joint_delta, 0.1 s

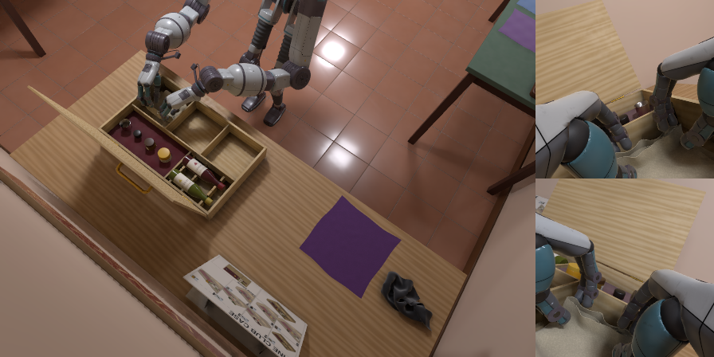R joints 43 16 -17 102 21 -53 17, 819 -99 878, 36 29 -89, 91 11 40, 23, tips 21 37 153, 30 79 154, 6 80 154. L joints 48 14 -28 99 15 -52 26, 823 0 879, 35 -31 -89, -90 15 -40, 23, tips 21 -36 153, 30 -79 154, 6 -80 154. Torso joints 481. Base. Camera 1341 774 2197, -37 -17 -91, -58 81 8

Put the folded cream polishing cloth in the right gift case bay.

R471487508509457574499503t501500500i500501500m500501500 L469489511509443569509504t500501500i500499500m500499500 B500500500
